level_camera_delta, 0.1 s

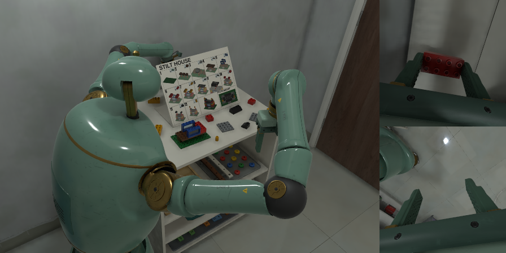R 254 608 694, 0 100 0, 100 0 10, 73. L -70 863 1509, 22 97 14, 55 0 -83, 63. Base. Camera 926, 1 61 79, 100 -2 0

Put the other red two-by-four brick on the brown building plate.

R500500500 L500444499500500500490 B500500500
